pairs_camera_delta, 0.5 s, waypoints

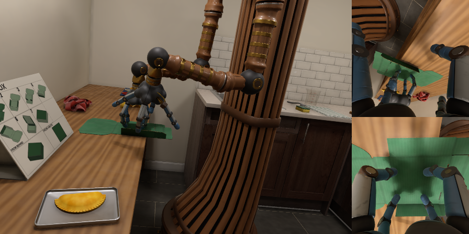R -217 31 1323, -13 95 27, 73 28 -62, 99, tips 0 -60 179, 59 0 179, 0 59 179, -59 0 179. L -132 7 1085, -23 80 55, -24 50 -83, 138, tips 0 83 179, 143 0 160, 0 -75 179, -146 0 158. Camera 1297, 13 -95 -28

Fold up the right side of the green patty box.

R: position x=+0 y=+1 z=+0 rotation rx=+0.0 ry=+0.0 rz=+0.0 grip=+1 thumb thumb_x=+0 thumb_y=-1 thumb_z=+0 index index_x=+0 index_y=+0 index_z=+0 middle middle_x=+0 middle_y=+0 middle_z=+0 ring ring_x=+0 ring_y=+0 ring_z=+0 | L: position x=+0 y=+0 z=+0 grip=-36 thumb thumb_x=+0 thumb_y=-16 thumb_z=+0 index index_x=+2 index_y=+0 index_z=-2 middle middle_x=+0 middle_y=+23 middle_z=+0 ring ring_x=+0 ring_y=+0 ring_z=+0
